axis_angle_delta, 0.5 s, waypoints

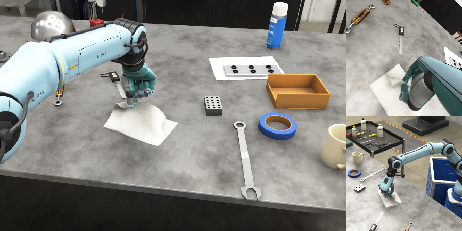R 678 -659 947, -20 18 -96, 71 -65 -27, 0, tips 19 45 128, 23 61 129, 8 53 75, -12 52 67, -26 50 61. Camera -60 -275 1500, 66 -48 -58, -59 -81 0

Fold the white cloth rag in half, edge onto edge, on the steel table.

position: -0.5 1.5 2.6; rotation: -0.66 -0.75 -0.04 5.8; thumb: 0.4 2.0 -1.2; index: 0.4 -1.9 -1.4; middle: 0.0 0.0 0.0; ring: 0.0 0.0 0.0; little: 0.1 -0.1 0.0
